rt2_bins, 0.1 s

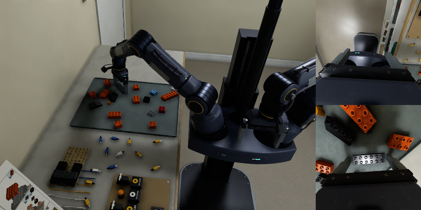R -246 -634 17, 0 0 -100, -74 -67 0, 110. L 307 -21 264, 0 0 -100, 0 -100 0, 110. Base. Camera 945 -304 906, -77 -7 -64, -12 99 4

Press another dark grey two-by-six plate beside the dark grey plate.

0 128 128 128 128 128 128 93 128 128 128 128 128 128 0 128 128 128
